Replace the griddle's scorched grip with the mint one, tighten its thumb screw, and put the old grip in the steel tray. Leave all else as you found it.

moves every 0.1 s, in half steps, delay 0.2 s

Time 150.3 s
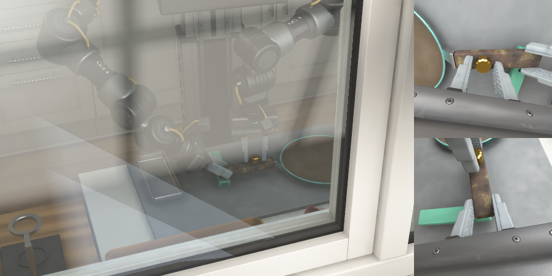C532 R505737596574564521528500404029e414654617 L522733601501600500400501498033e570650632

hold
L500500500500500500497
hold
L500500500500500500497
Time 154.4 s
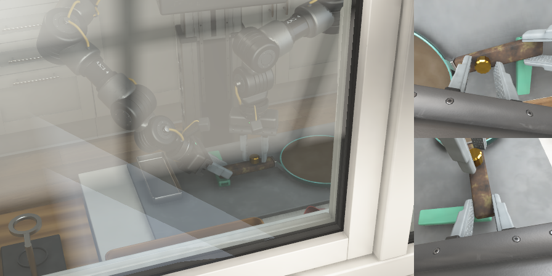C532 R505737596574564521528500404029e414654617 L522733601501600500404501529036e570649631

L500500498500566500500
L500500500500566502500
L502500500500566500500
L502498500500566500500
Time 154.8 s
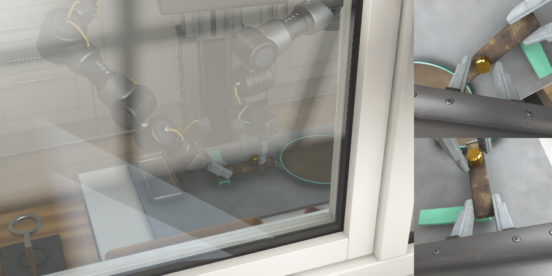C532 R505737596574564521528500404029e414654617 L522733601501600500428501569036e569646631

L500498500500566500500
L498500500502566500500
L500500502502566500500
L500500500500566500500
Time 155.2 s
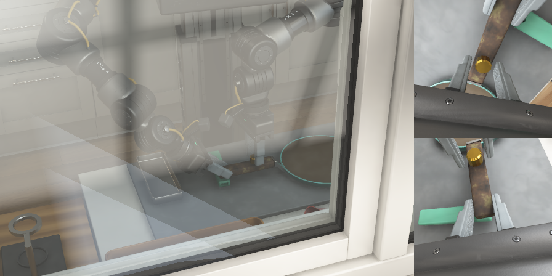C532 R505737596574564521528500404029e414654617 L522733601501600500467501594036e570644630

L502500500500564502500
L500500500500564500500
L500498500500566500500
L500498500500566500500
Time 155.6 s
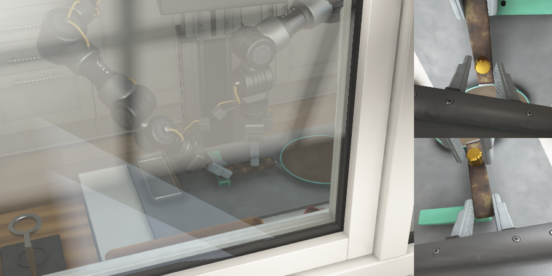C532 R505737596574564521528500404029e414654617 L522733601501600500513500599036e569641630

L500500500502566500500
L500500502502566500500
L500500500500566500500
L500500500500566502500
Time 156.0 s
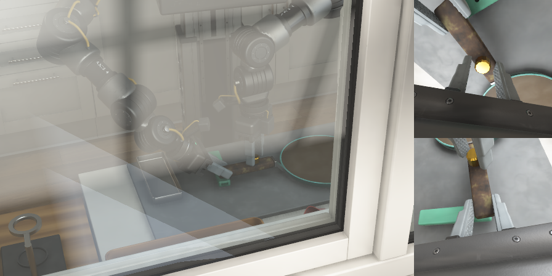C532 R505737596574564521528500404029e414654617 L522733601501600500555499583036e568638630

L500500500500568502500
L500498500500566500500
L500498500500566500500
L498500500500566500500
